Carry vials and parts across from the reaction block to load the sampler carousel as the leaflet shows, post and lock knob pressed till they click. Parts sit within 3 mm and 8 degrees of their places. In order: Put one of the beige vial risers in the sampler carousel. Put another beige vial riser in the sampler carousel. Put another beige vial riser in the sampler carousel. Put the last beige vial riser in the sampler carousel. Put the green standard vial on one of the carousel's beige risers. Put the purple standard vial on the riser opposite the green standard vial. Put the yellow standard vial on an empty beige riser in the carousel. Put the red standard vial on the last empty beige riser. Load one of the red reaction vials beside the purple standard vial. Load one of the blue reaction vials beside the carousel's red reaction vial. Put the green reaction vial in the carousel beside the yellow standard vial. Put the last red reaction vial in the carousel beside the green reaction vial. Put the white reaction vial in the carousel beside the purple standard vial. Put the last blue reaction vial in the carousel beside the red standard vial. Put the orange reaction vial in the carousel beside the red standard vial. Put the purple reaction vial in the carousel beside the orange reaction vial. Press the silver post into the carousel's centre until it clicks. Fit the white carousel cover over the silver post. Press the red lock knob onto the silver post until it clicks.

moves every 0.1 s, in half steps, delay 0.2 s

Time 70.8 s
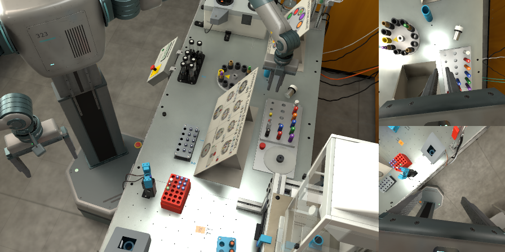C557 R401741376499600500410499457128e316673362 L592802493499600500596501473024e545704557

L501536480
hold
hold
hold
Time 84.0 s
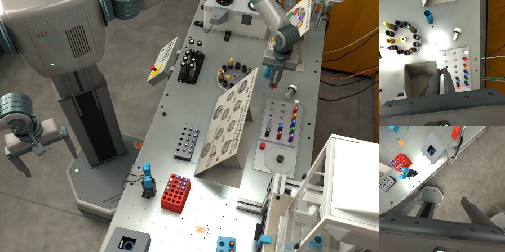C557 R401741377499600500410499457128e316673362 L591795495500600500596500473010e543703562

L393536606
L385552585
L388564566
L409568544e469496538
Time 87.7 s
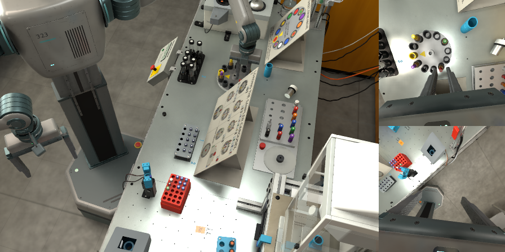C557 R400741376499600500410499457128e316674362 L564816525500600500596500473029e527701586

L616438433
L623458426
L626472422
L624490418
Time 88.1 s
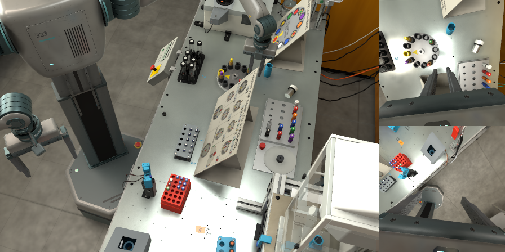C557 R400741377499600500410499457128e316674362 L578803518500600500596500473029e532702581

L623506412
L619522409
L615538409
L603554413e551528329
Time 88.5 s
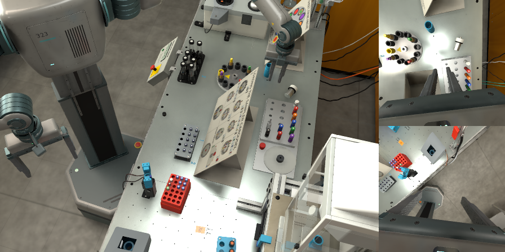C557 R401741376499600500410499457128e316673362 L597801505499600500596501473029e543703563

L589568421
L567572440
L546568460
L525556479
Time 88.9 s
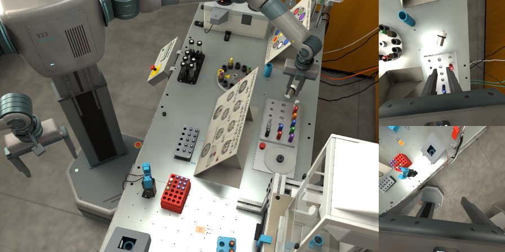C557 R401741376499600500410499457128e316673362 L612807493498600500596502473029e551707538

L512540489
L505522497
hold
hold
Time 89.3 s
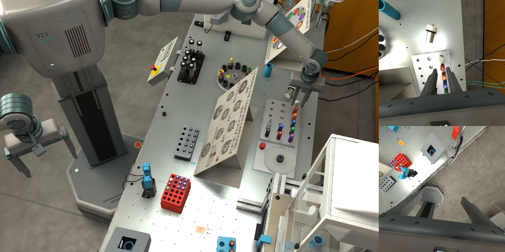C557 R400741376499600500410499457128e316673362 L620818486499600500596501473029e553714524

hold
hold
hold
hold
L495496503
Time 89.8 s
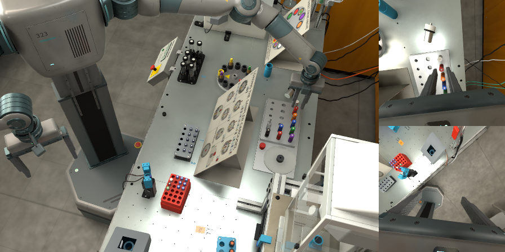C557 R400741376499600500410499457128e316673362 L621819485500600500596500473029e553715523

L495494503
hold
hold
hold
L496508501
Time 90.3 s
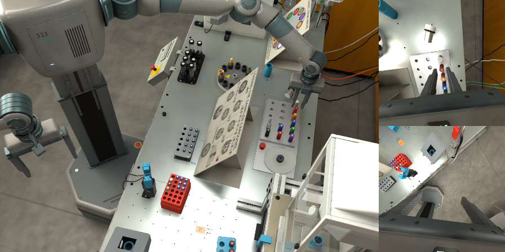C557 R400741376499600500410499457128e316673362 L620819486500600500596500473029e553715523

L496520501
L496530501
L496532499
L496526499
L496520499
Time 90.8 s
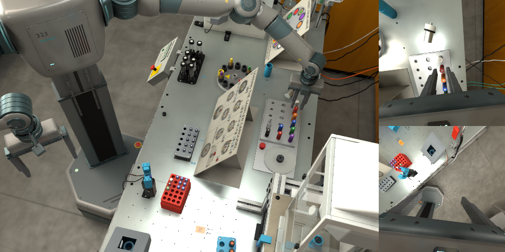C557 R400741376499600500410499457128e316673362 L620822486499600500596501473029e552716522

L496510501
hold
hold
L496498501500500500471
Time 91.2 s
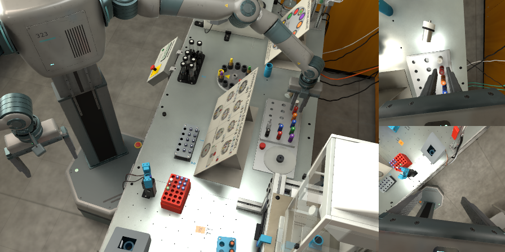C557 R400741376499600500410499457128e316673362 L620826486500600500596500473029e552719520

hold
hold
hold
L498494500
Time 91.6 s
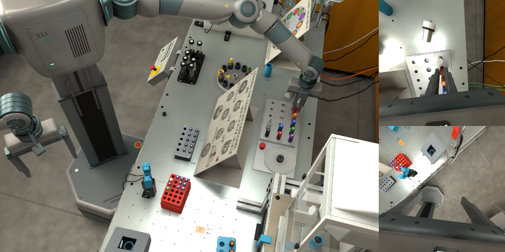C557 R400741377499600500410499457128e316673362 L620826486500600500596500473015e552719520

L496482499
L496466501
L494440503
L491418505
L487394508
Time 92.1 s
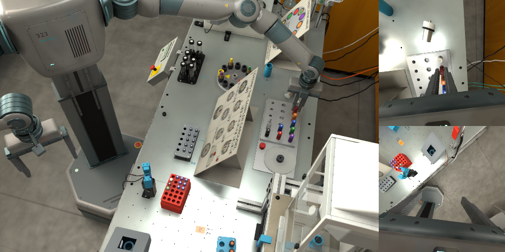C557 R401741376499600500410499457128e316673362 L620825486500600500596501473015e552718520

L476384517
L450394540
L421416564
L398442583
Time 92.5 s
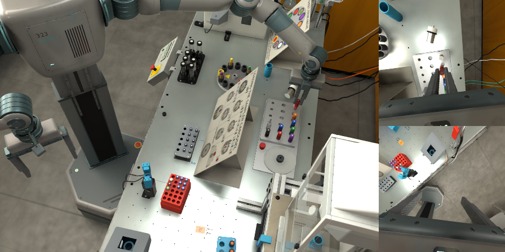C557 R400741376499600500410499457128e316673362 L619811486500600500596500473015e552710529

L383462591
L376478592
Re504504499 L374488592e435498636
L374494592
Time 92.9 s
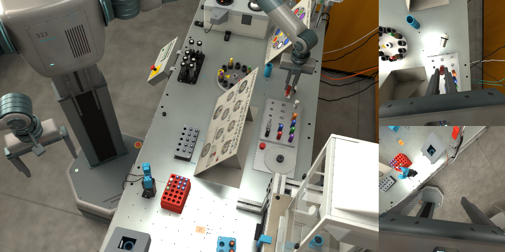C557 R400741377499600500410499457128e316673362 L607800497501600500596499473015e547704552

L374496592
L372498594
L370500595e412494613
L370500597e407496608
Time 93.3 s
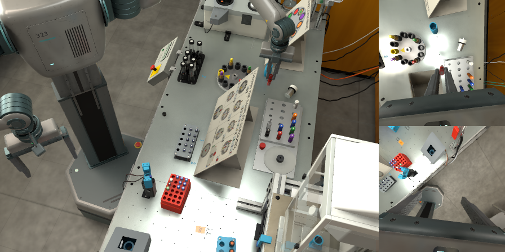C557 R400741376499600500410499457128e316674362 L588799511501600500596499473015e537704574

L372502596e403494602
L372506596e400488595
L376512596e397486589
L378516592e398482579
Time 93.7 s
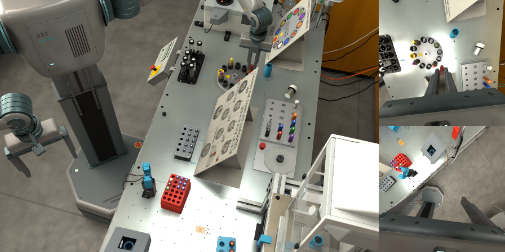C557 R400741377499600500410499457128e316674362 L569799526501600500596500473015e522703591

L386520583e401484571
L406526570e420488554
L428530551e443500537
L455530532e469500520
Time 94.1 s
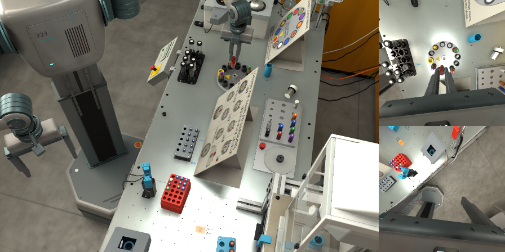C557 R400741376499600500410499457128e316674362 L551802540500600500596500473015e507700605

L476524517
hold
L494506503
hold
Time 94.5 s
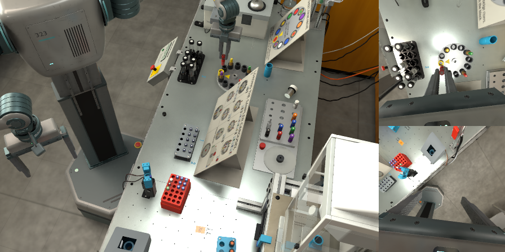C557 R400741377499600500410499457128e317673362 L543806547500600500596500473015e500700609

hold
hold
hold
hold
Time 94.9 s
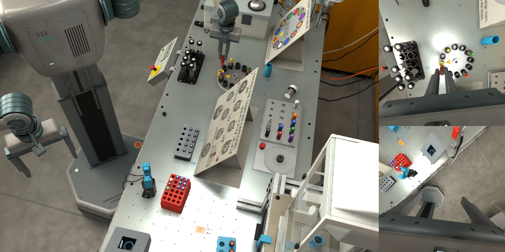C557 R400741376499600500410499457128e316673362 L542807547499600500596501473015e500700609

hold
L498500500
L500500500
hold
hold
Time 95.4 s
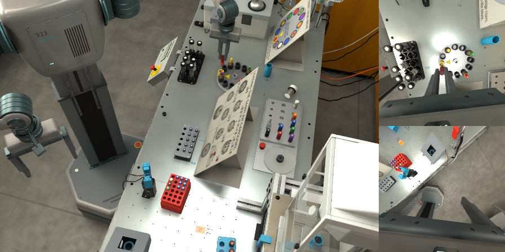C557 R400741376499600500410499457128e317673362 L542807547499600500596501473015e500700609

L498498500
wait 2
L496510501
L494524503
L494540503
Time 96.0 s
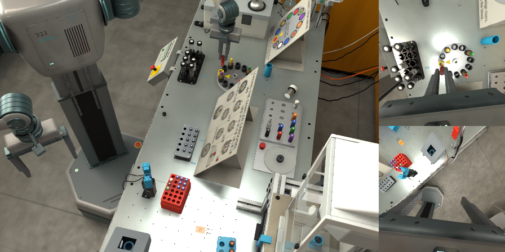C557 R400741376499600500410499457128e316673362 L542808547499600500596501473015e500700609

L494546501e511524493
L494542501e511522493
L496534501
L496530501
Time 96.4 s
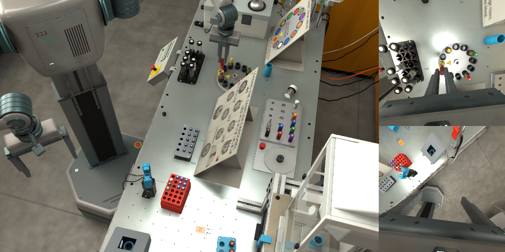C557 R400741376499600500410499457128e316673362 L542813547499600500596501473015e502702608

L498530502
L496532501
L496534501
L496530499
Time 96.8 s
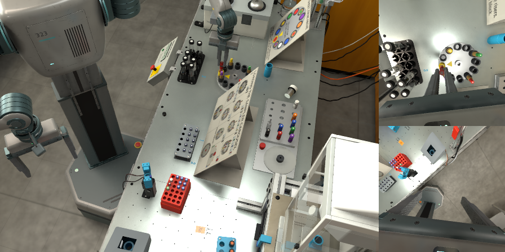C557 R400741376499600500410499457128e316674362 L542818547499600500596501473015e503704607

L498522500
hold
L498504502
hold
